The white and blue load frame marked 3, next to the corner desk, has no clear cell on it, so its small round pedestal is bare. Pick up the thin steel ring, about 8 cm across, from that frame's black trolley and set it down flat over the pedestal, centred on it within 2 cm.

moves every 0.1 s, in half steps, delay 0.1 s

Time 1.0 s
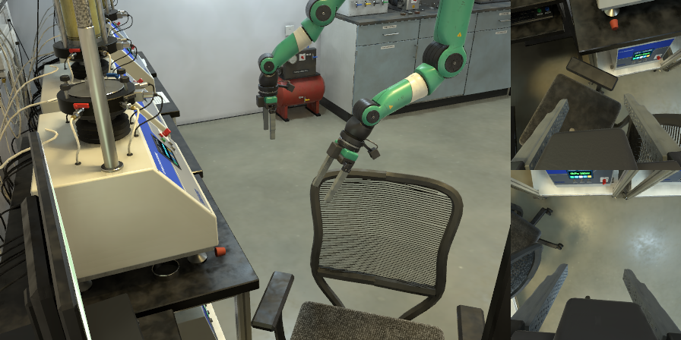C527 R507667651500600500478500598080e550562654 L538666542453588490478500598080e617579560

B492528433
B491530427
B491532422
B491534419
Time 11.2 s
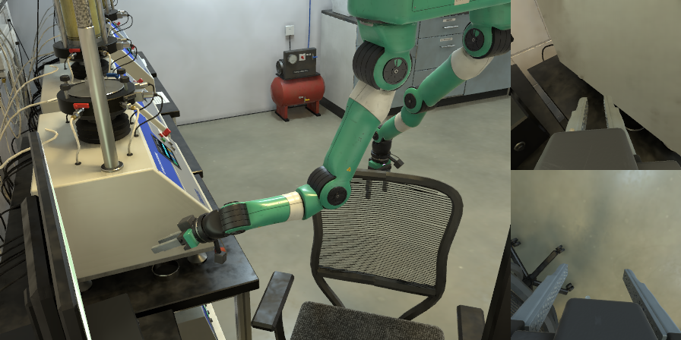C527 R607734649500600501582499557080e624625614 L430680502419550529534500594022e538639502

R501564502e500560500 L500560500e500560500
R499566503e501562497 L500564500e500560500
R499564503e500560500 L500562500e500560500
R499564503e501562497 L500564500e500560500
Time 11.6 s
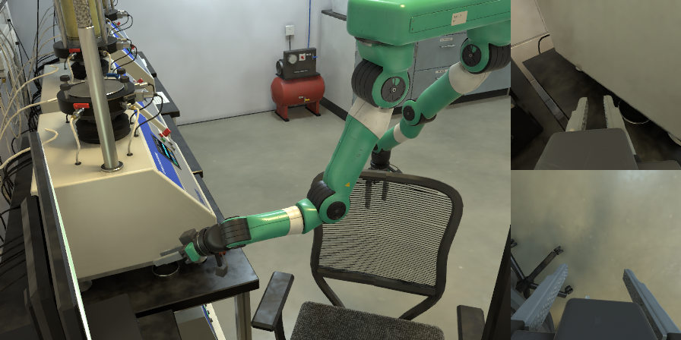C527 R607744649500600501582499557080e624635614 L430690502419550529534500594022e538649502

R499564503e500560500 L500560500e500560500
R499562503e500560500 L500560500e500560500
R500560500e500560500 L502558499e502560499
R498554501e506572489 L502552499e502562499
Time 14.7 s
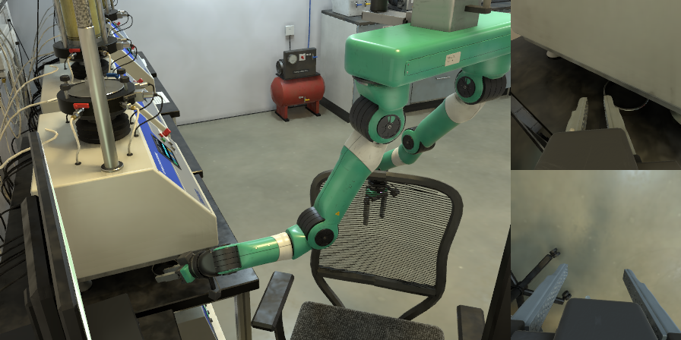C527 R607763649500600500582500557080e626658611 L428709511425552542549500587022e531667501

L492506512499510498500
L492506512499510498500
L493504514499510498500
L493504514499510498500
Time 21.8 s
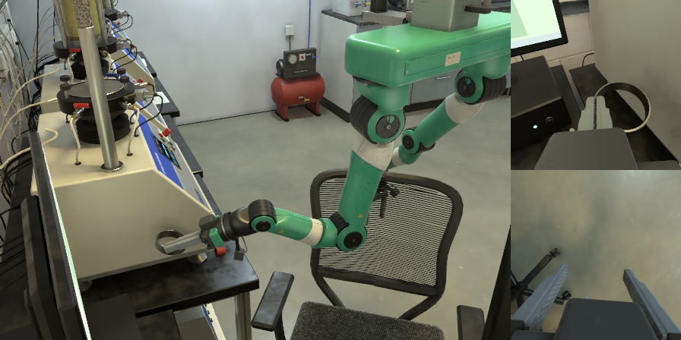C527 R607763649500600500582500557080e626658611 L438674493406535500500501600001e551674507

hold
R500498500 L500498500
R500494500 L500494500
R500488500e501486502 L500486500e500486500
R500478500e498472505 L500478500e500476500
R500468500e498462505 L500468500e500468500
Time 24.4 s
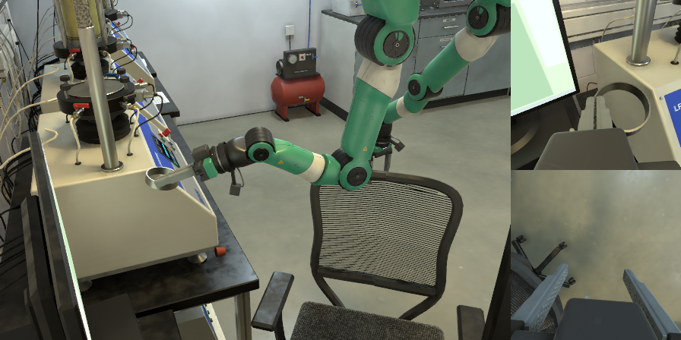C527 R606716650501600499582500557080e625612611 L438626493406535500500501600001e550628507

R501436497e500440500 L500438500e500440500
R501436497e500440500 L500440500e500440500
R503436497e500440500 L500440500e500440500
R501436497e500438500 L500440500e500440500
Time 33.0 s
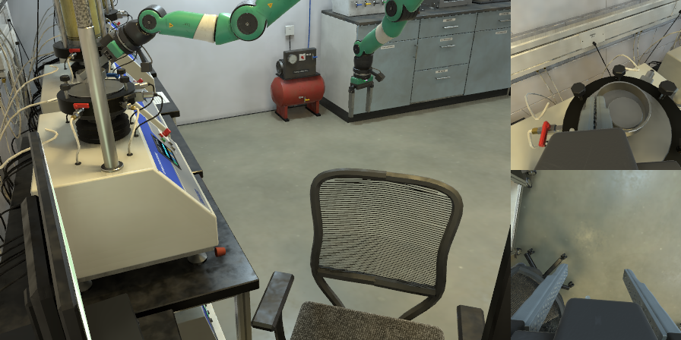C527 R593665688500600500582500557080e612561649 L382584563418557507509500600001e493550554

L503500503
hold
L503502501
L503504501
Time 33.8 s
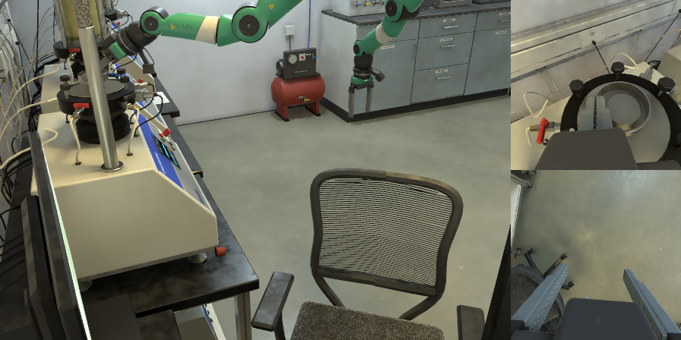C527 R593665688500600500582500557080e612561649 L383585564418557507509500600001e494551554

L500510500
L500512500
L499512498
L499512498
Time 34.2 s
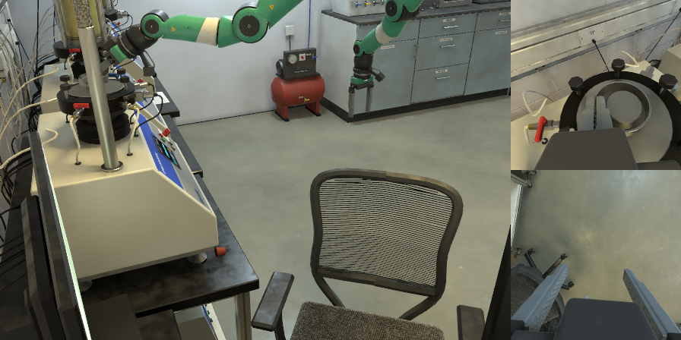C527 R593665688500600500582500557080e612561649 L383587563418557507509500600001e494551554

L499512498
L497510499
L499510498
L500510500
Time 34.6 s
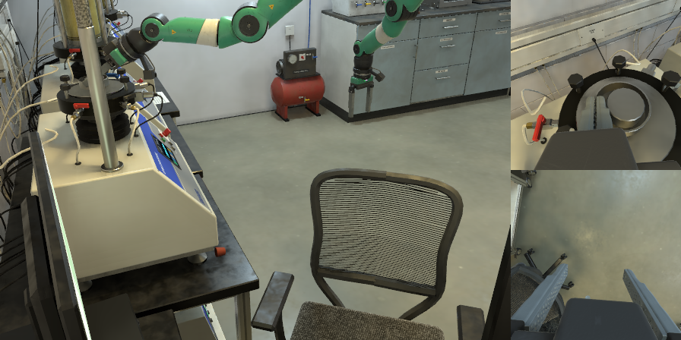C527 R593665688500600500582500557080e612561649 L383589563418557507509500600001e494551554

L500508500
L501508502
L501506502
L501506502
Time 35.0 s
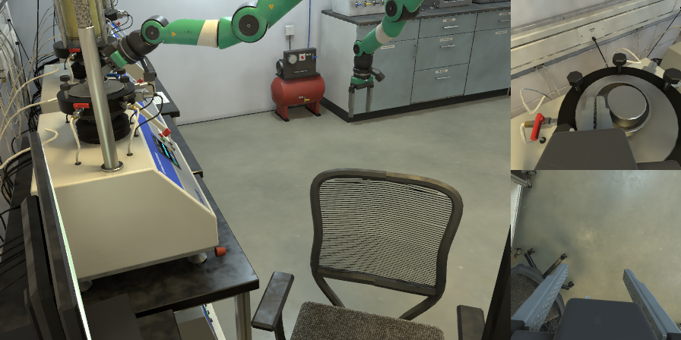C527 R593665688500600500582500557080e612561649 L383591563418557507509500600001e494551554

hold
L501504502
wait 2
L501504502
hold
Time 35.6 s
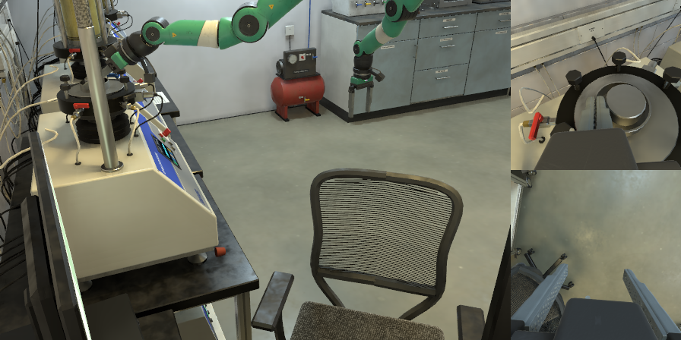C527 R593665688500600500582500557080e612561649 L383591563418556507509500600001e494551554

hold
L500500500
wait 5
L500500500500500500514
L502500499500500500508
hold
hold
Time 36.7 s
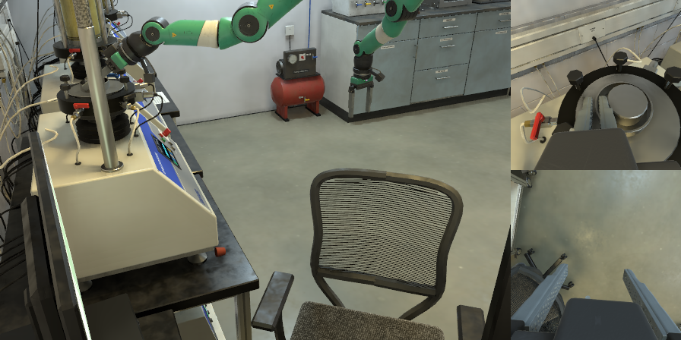C527 R593665688500600500582500557080e612561649 L383591562418556507509500600013e494551554

hold
L501502502
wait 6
L501496502
L502492499
L502484499
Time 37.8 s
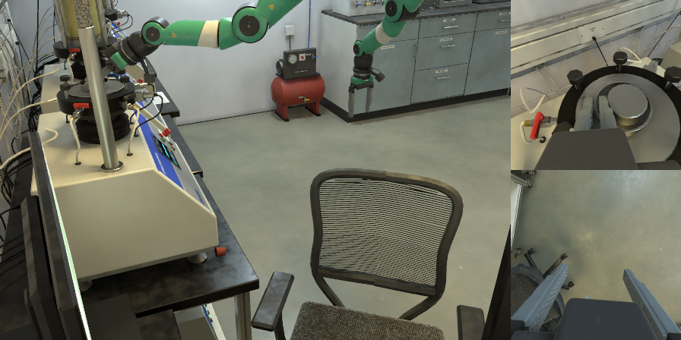C527 R593665688500600500582500557080e612561649 L383591563418556507509500600008e494551554

L502478499
L504474500
L506474499
L507474501
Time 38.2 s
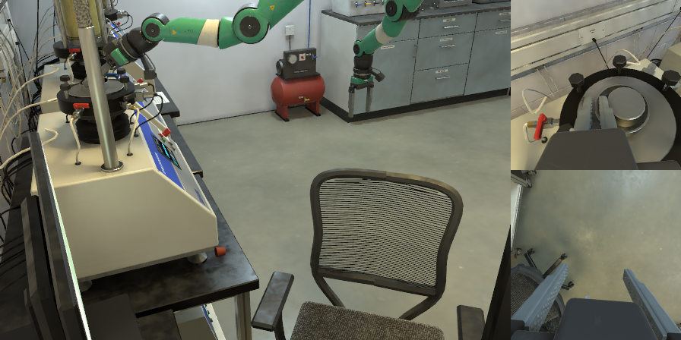C527 R593665688500600500582500557080e612561649 L383589563418557507509500600009e495552554

L507474501
L507474501
L504474500
L504478498
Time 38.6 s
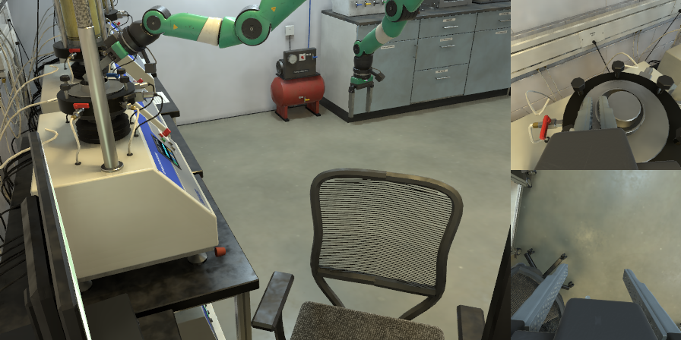C527 R593665688500600500582500557080e612561649 L385584563418557507509500600009e496553554

L504482498
hold
hold
hold
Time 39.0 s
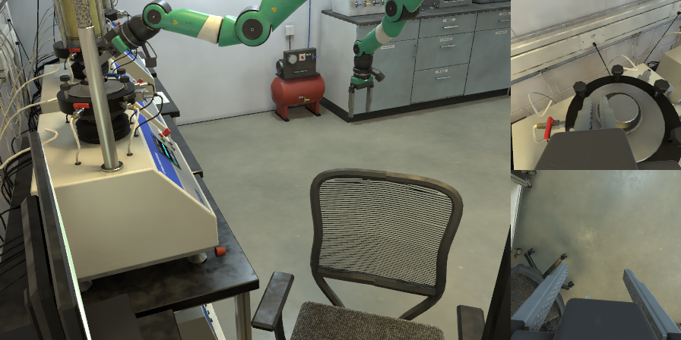C527 R593665688500600500582500557080e612561649 L385581563418556507509500600009e496553554

hold
L515492500500500504540
L534486498500500511540
L556480497501500517540
L568480496501500522540
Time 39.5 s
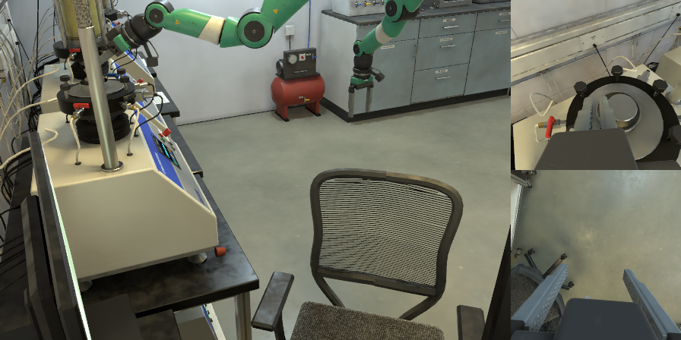C527 R593665688500600500582500557080e612561649 L387580563417555507509500600009e498556554

L577484496503500521540
L585492495502500519540
L592496494503500516531
L593498493502500514500
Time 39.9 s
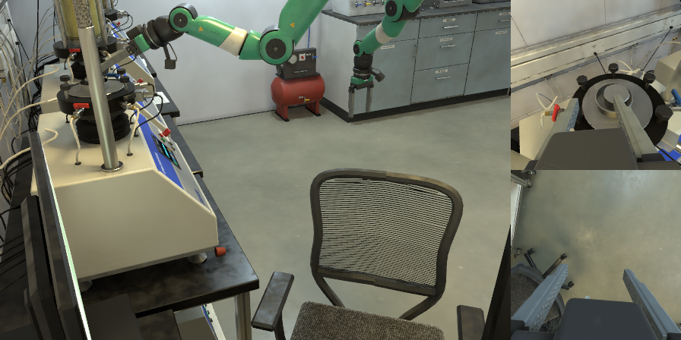C527 R593665688500600500582500557080e612561649 L399577562411546508509500600056e512566553

L591500492501500513500
L584502491501500513500
L575502491500500511500
L564500491502500510500
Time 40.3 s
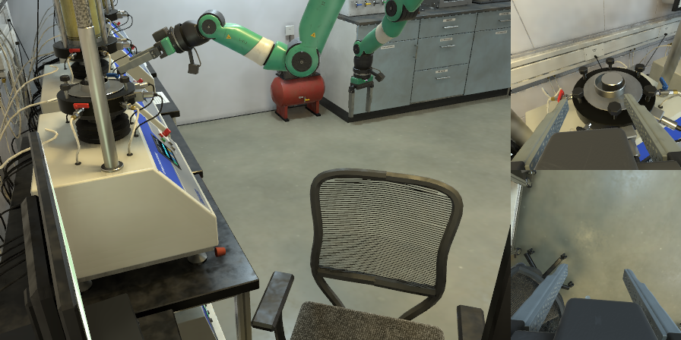C527 R593665688500600500582500557080e612561649 L413577561408539508509500600080e527574552

L543498494501500506500
hold
hold
hold
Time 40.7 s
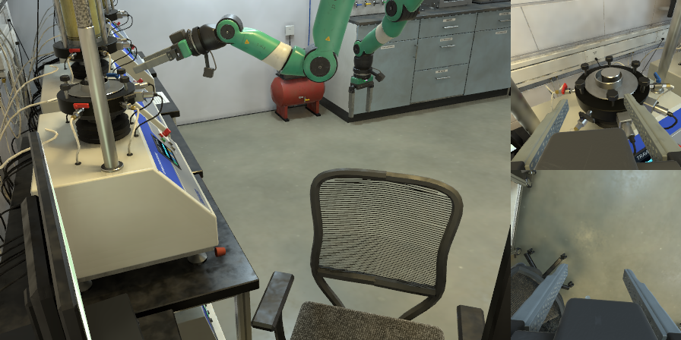C527 R593665688500600500582500557080e612561649 L422577560407535508509500600080e536576551

hold
hold
hold
hold
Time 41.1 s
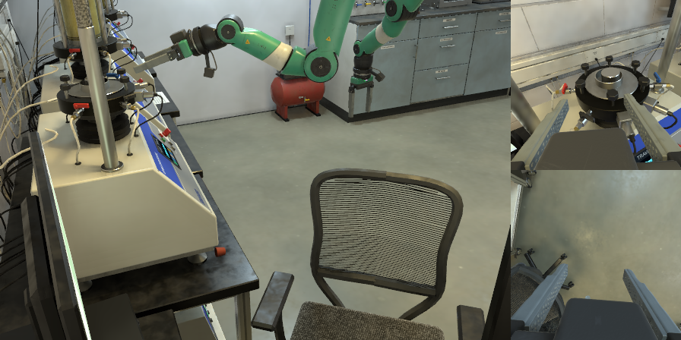C527 R593665688500600500582500557080e612561649 L422577560407535508509500600080e537576551

hold
hold
hold
hold
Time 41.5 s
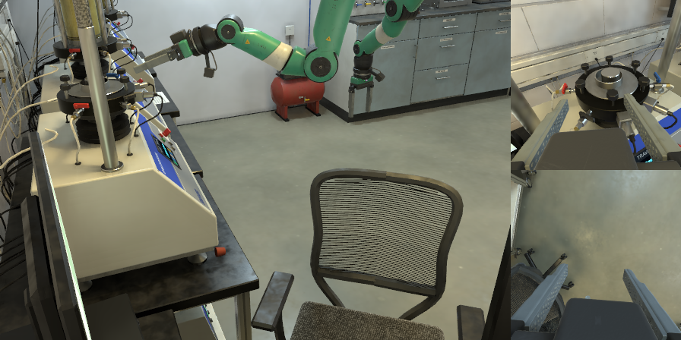C527 R593665688500600500582500557080e612561649 L422577560407535508509500600080e537576551

done
